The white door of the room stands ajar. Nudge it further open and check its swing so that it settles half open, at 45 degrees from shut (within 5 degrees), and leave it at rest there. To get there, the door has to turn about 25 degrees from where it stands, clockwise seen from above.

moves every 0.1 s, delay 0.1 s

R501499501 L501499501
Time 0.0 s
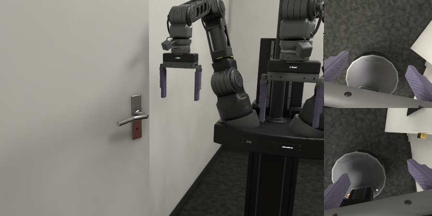C513 R514551506500600500408500540110e551471582 L578551430500600500408500540110e635478493

R499498501498501501500 L505499499
R495496502495502503500 L510499497
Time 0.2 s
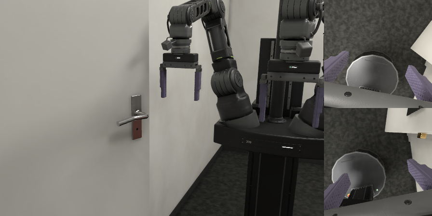C513 R514551506500600500408500540110e551471582 L578551430500600500408500540110e635478493

R492493504492504506500 L516499494
R489490505490505507500 L519499492
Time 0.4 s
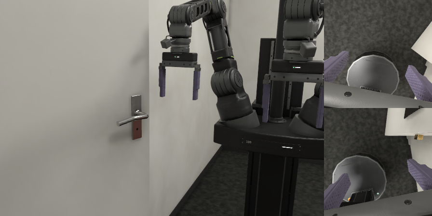C513 R513550506497600495409499542110e552471583 L581551429500600500408500540110e636477493

R487489506489506508500 L522500491
R486489506488506509500 L523500491
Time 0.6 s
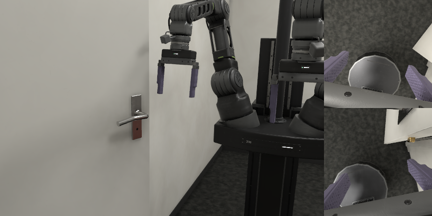C513 R510548507491599487411498546110e557472588 L585551427500600500408500540110e638477492

R486488505487506509500 L524499490
R485487506487507509500 L524499490
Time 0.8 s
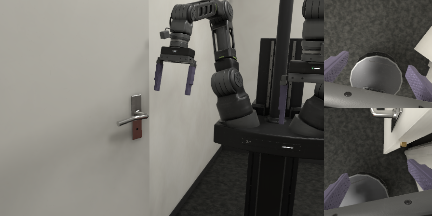C513 R507545508484596479413497550110e562473593 L590551425500600500408500540110e641476492

R485487506487507509500 L524499490
R485488506487506509500 L524499490
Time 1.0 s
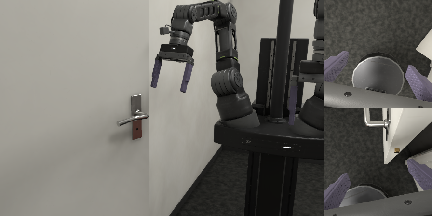C513 R503543509476593470417496555110e567475598 L595551423500600500408500540110e644476491

R485488506487506509500 L524499491
R485487506487507509500 L524500491
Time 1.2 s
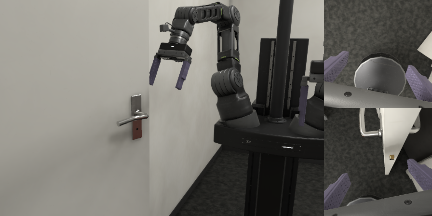C513 R499540511469587462419497559110e571478602 L600551421500600500408500540110e646476491

R486487505488506508500 L523500491
R487488505489505507500 L521500491
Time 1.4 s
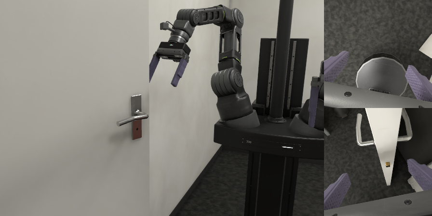C513 R496537512461581456423498564110e576480606 L605551419500600500408500540110e648475491

R489490504491505507500 L517499493
R492493504493504505500 L513499495
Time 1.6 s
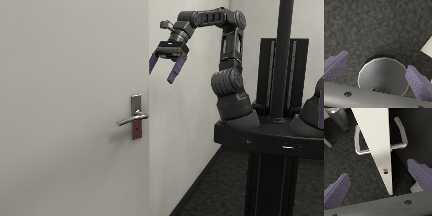C513 R493535512456575451425499566110e579483608 L610551417500600500408500540110e650475490

R495495503496502503500 L508499497
R498497501498501502500 L503499499
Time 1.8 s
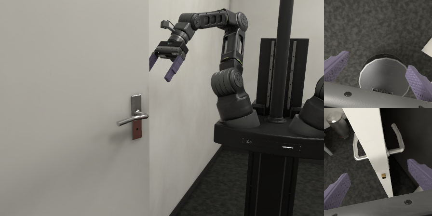C513 R492534513452572449427500568110e582484609 L612551416500600500408500540110e651475490

hold
hold
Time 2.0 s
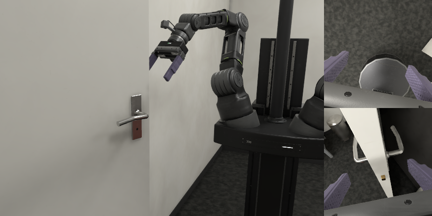C513 R491534513451571449427500569110e583484610 L613551416500600500408500540110e651475490

R494500494
R488500487500500499500
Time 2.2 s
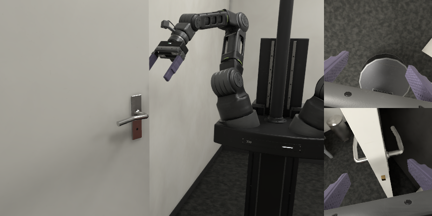C513 R491533513451570449427500569110e583484609 L613551416500600500408500540110e651475490

R485501482 L500500500
R484500481500500500460
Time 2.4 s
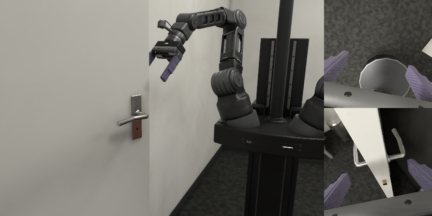C513 R488534509452571449427500569110e579482607 L613551416500600500408500540110e651475490

R487500482500501501460
R492499483499501501460
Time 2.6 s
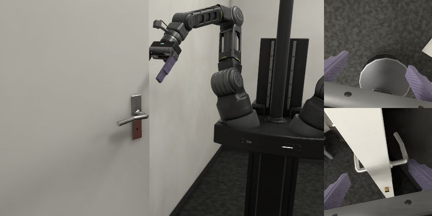C513 R484534505452571449427500569110e575478603 L612551416500600500408500540110e651475490

R500499485499501500500
R506499487500502500500
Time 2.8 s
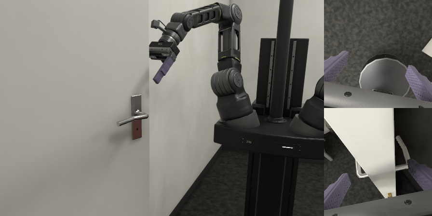C513 R483534501451571449428500569108e572476599 L612551415500600500408500540110e651475490

R512499487500503500460
R517499485500503500462
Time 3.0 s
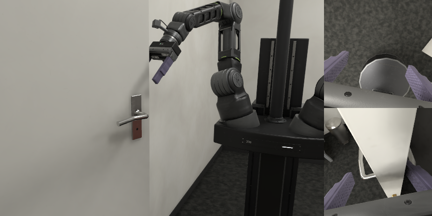C513 R485534498450571450429500571090e572475597 L612551416500600500408500540110e651475490

R523499479500504500500
R525499475500505500500
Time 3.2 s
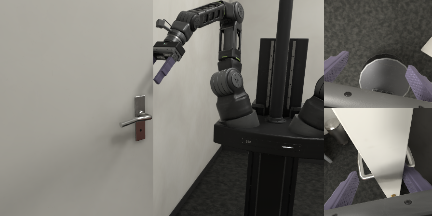C513 R488534494449571452431500573072e574474595 L612551416500600500408500540110e651475490

R526499473500505500500
R527499470499506500500
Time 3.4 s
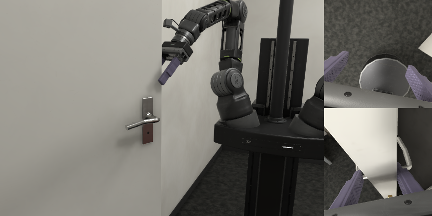C513 R494534489447571454435500576056e576473591 L613551415500600500408500540110e651475490

R527499469500506500500
R527499468500506500500
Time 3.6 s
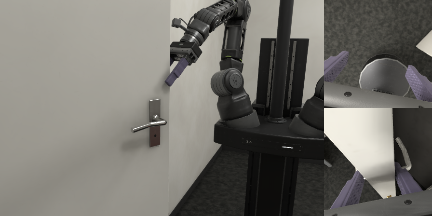C513 R500534482445571457439500579056e578471586 L613551415500600500408500540110e651475490

R526499467499506500500
R526499466499506500500
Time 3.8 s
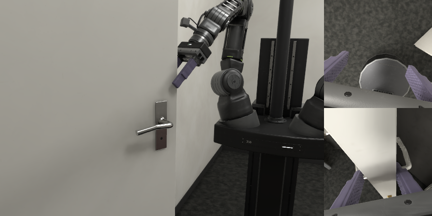C513 R505534475442571460443500582056e579470580 L612551415500600500408500540110e651475490

R525499466500505500500e506498466
R524499465500505500500
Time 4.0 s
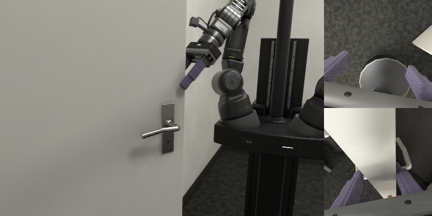C513 R511534467440571463447500585056e580469573 L613551415500600500408500540110e651475490

R524499464500506500500
R523499464499505500500
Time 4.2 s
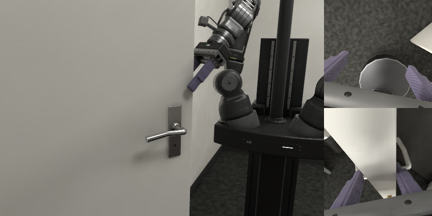C513 R516534459439571466451500587056e582469564 L613551415500600500408500540110e651475490

R520499467499504500500
R517499471500504500500
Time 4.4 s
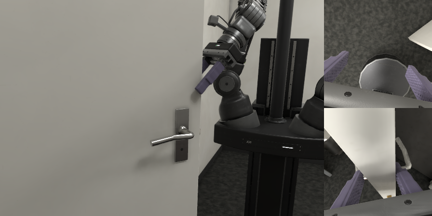C513 R521534451437571468455500589056e585470556 L613551415500600500408500540110e651475490

R514499475500504500500
R511500478499503500500
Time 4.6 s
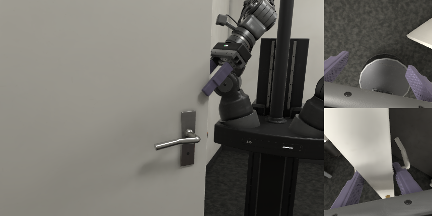C513 R524534445436571471458499591056e589472548 L613551415500600500408500540110e652475490

R509500483499502500500
R507499487500502500500
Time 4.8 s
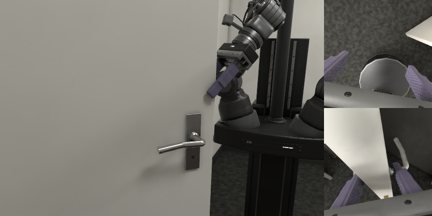C513 R527534440435571472461500592056e591475542 L613551415500600500408500540110e652475490

R505499491
R502499494499501500500
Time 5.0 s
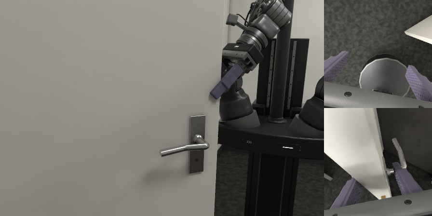C513 R528534437435571473462500593057e592476538 L613551415500600500408500540110e652475490

R500499499
R500499501
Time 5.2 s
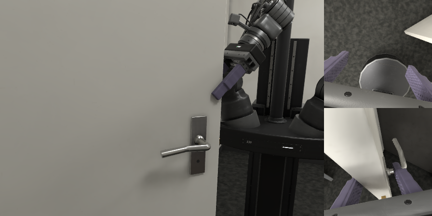C513 R529534436434571474463500593056e593477537 L613551415500600500408500540110e652475490

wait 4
R500499502
R499498502
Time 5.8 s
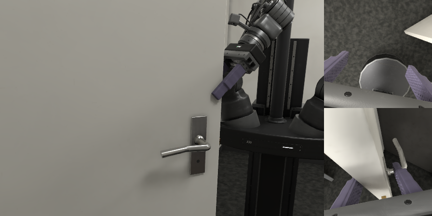C513 R529534436434571473463500593056e593477537 L613551415500600500408500540110e651475490

hold
hold
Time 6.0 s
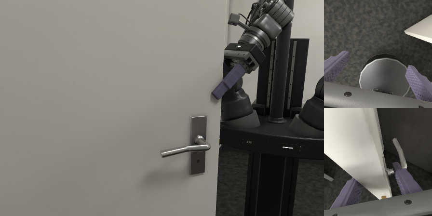C513 R529533436434571473463500593056e593477537 L613551415500600500408500540110e651475490

R500499502
hold
R505501504501500499540
R512505506501500497540
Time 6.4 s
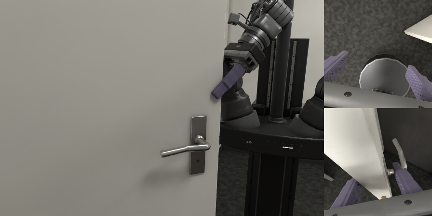C513 R529533436434571473463500593056e593477537 L613551415500600500408500540110e652475490

R522509510502500495540
R531513514503500492540
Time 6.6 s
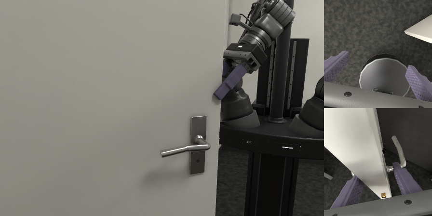C513 R531535437436572474463500593056e593477538 L613551415500600500408500540110e652475490

R537516516504500489540e495494509
R539518516505500487540e491494507
